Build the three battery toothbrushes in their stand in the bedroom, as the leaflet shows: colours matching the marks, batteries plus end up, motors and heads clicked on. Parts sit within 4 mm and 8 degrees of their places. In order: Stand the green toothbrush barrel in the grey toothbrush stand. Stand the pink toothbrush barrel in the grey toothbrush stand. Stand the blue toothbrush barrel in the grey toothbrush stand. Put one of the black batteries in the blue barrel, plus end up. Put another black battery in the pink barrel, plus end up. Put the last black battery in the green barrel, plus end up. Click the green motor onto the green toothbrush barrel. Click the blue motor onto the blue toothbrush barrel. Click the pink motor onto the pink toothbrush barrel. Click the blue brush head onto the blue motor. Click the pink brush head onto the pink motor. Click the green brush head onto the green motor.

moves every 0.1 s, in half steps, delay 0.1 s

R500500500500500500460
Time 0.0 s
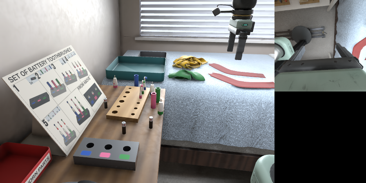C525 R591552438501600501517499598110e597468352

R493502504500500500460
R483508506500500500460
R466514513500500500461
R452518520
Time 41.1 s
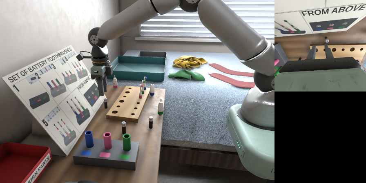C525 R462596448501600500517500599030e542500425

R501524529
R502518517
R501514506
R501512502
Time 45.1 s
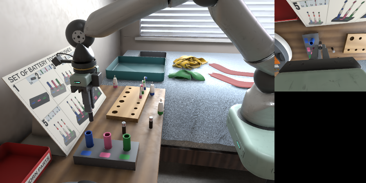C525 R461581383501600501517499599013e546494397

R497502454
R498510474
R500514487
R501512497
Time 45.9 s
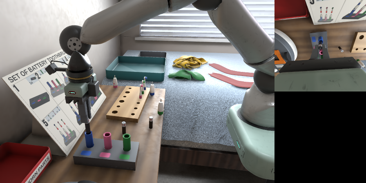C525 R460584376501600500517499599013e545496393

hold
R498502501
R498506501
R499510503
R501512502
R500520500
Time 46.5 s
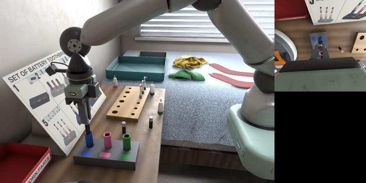C525 R460586377501600500517499599013e545497393

R499530498
R499532498
R500530500
R500524500
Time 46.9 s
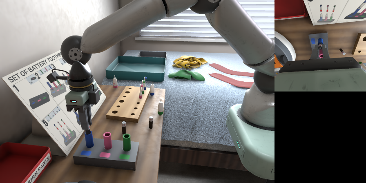C525 R460591376501600501517499599013e543499393

R500516500
R500510500
R500506500
hold
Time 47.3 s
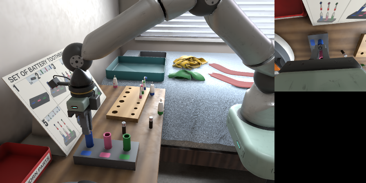C525 R460595376501600501517499599013e542500393

hold
R500500500500500500517
hold
hold
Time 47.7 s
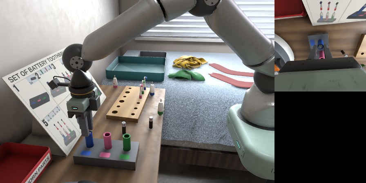C525 R460595376501600501517499599030e542500393

hold
hold
hold
R504490503
R508482507
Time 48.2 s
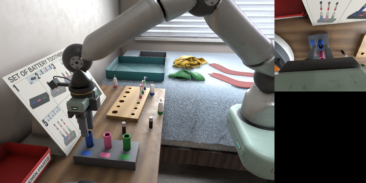C525 R460595376501600501517499599030e542499393

R522486522
R540494538
R555498555
R564504569
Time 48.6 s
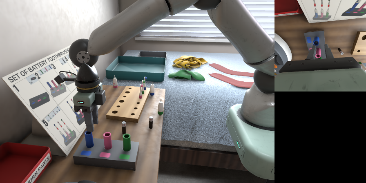C525 R467592383500600500517499599030e549492397

R568510573
R567512567
R557516554
R543520541
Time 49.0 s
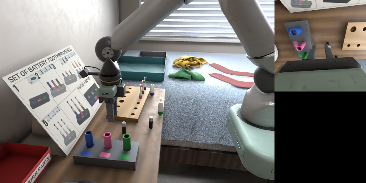C525 R481594398500600500517500599030e557485404

R527522527
R513520513
R507518505
R501512502
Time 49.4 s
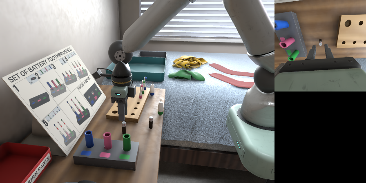C525 R486599403501600500517500599030e557484405

R500508500
hold
hold
hold
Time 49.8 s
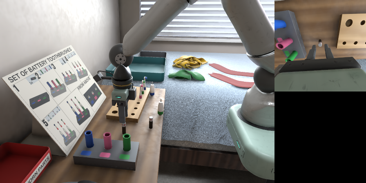C525 R486601403501600501517499599030e557485405

hold
R500510500
R500520500
R499520498
R497516499
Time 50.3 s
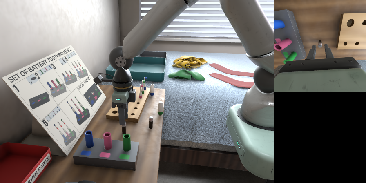C525 R486604403501600501517499599030e555486405

R498512501
R500508500
hold
R500500500
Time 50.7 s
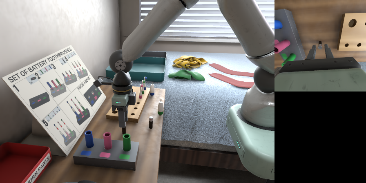C525 R486606403501600500517499599030e554487405

R498500501500500500470
hold
R500500500
hold
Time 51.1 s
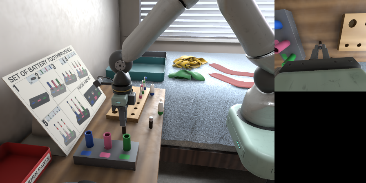C525 R486606403501600500517499599012e554487405

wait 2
R500488500
R498476496
R493464481
R486456464
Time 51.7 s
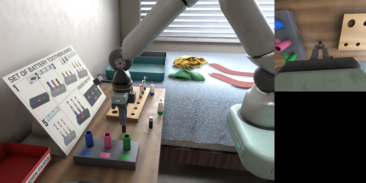C525 R486602402501600500517499598012e556485404

R481446445
R475438432
R470436428
R471442429
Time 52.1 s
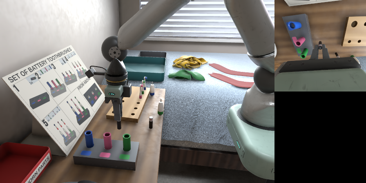C525 R481589390501600501517499599012e558484399

R475454437
R479468446
R486488460
R490506476
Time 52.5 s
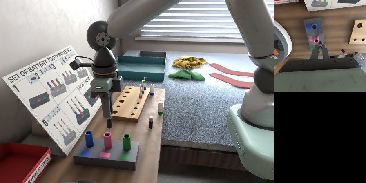C525 R476580376501600501517499598012e557485395

R495512489
R499510498
R500508500
R500506500
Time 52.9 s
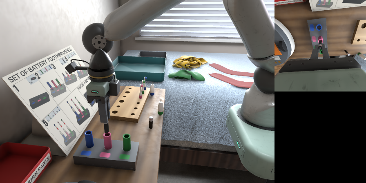C525 R475583374501600501517499599012e556487394

R500504500
hold
hold
R500504500
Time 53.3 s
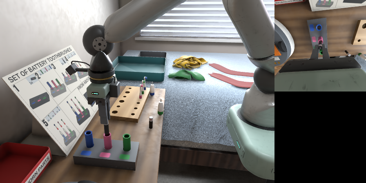C525 R475583374501600500517499599012e556487394

R500506500
R500510500
R501514502
R500522500
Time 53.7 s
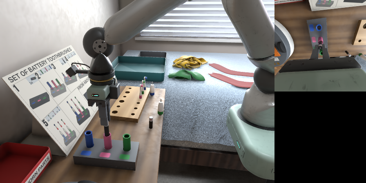C525 R475586374501600500517499599012e555487394

R498528501
R500532500
R500532500
R497526499
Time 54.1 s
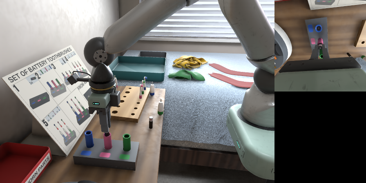C525 R475592374501600501517499599012e552489393

R497518499
R500510500
R503506501
hold
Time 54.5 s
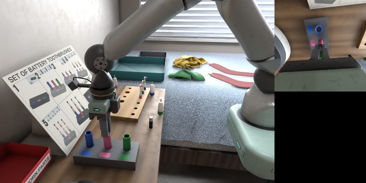C525 R475595374501600500517499599012e551490393

R500500500
hold
hold
R500500500500500500518
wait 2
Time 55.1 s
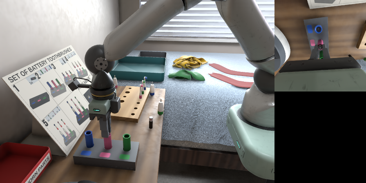C525 R475595374501600501517499599030e551490393

hold
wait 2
R502490504
R506482508
R525482523
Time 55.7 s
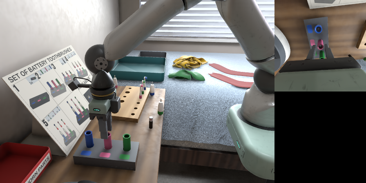C525 R475594375501600500517499599030e552489393

R543488541
R561494559
R571502569
R575506574
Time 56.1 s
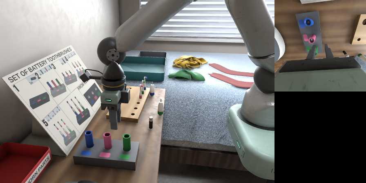C525 R486592385500600500517500599030e562481399

R576508576
R575512574
R571514569
R558518558
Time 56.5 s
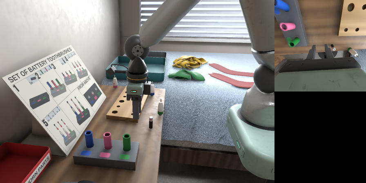C525 R502594402500600500517500599030e572475406

R545518545
R529518530
R516516519
R506514508
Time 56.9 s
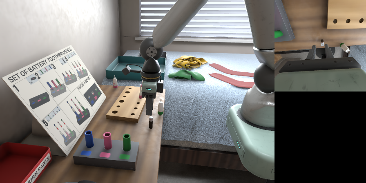C525 R511598411500600500517500599030e574474408

R504512503
R502510499
R500506500
hold
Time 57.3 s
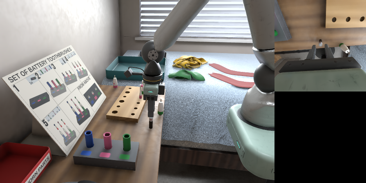C525 R512600411501600500517499599030e573475408

hold
hold
R500510500
R500518500
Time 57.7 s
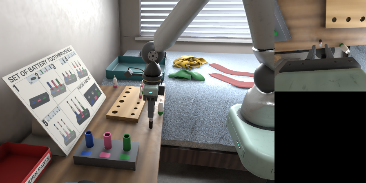C525 R512601411501600501517499599030e572475408

R500520500
R500518500
R500512500
R500506500
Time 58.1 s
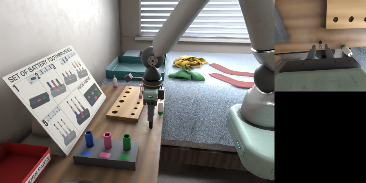C525 R512605412501600500517499599030e570477408

hold
R500502500
R500502500500500500470
R500500500
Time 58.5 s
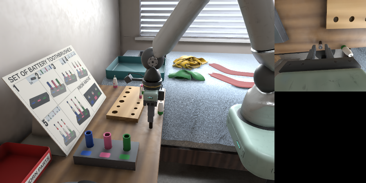C525 R512606412501600500517499599023e569477408

hold
hold
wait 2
R500490500
R498478496
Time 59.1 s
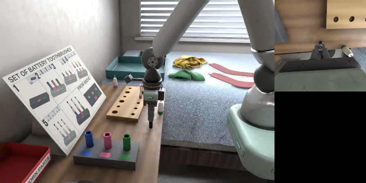C525 R512605412501600500517499599013e570477408

R490466480
R479460463
R468454445
R460448430
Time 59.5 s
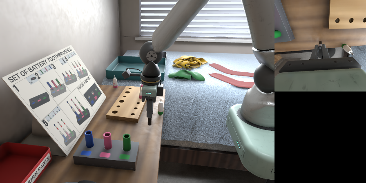C525 R509597406501600501517499598013e573475406

R457450423
R456452421
R455456420
R456458421
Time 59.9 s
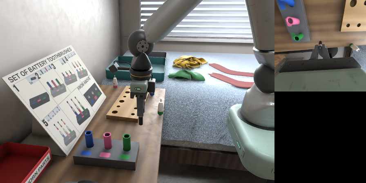C525 R499586389501600501517499598013e572476400

R463468431
R470480446
R479496463
R487510479
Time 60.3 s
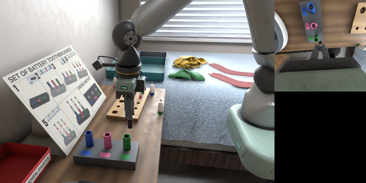C525 R492580375501600501517499599013e568478396

R495514489
R500512496
R499508498
R498506501
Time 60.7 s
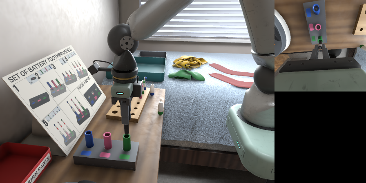C525 R491583373501600501517499599013e566479395

hold
hold
hold
R501502497
R501506497
